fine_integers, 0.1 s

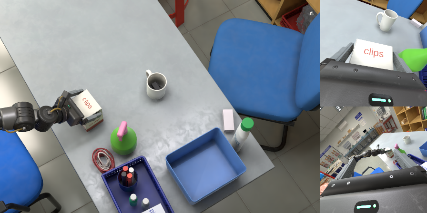R 374 30 450, 27 96 -7, 86 -28 -43, 110. L 561 581 120, 85 9 -53, 11 -99 0, 110. Camera 315 -177 1963, 24 31 -92, 85 -52 5
37356,2981,45030,-15967,-7221,-10554,11000,56147,58087,11968,-26969,-1471,-15033,11000

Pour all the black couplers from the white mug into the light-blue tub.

37363,2963,45024,-15965,-7221,-10553,11000,56736,57845,16514,-26968,-1713,-14858,11000
